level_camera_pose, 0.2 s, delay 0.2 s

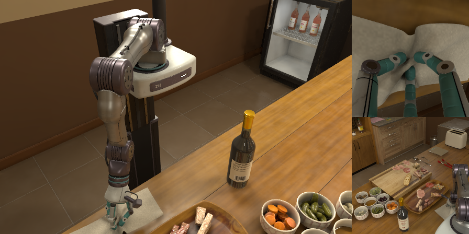R -187 764 483, -10 88 -46, -94 -23 -25, 15, tips 0 -14 122, 11 6 124, -14 8 122. Camera 779, -1 60 80, 100 1 0
R453691371490588454406477475015t500500500i500500500m500500500

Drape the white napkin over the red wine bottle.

R453692371490588454406476475002t500506501i492496499m505498501
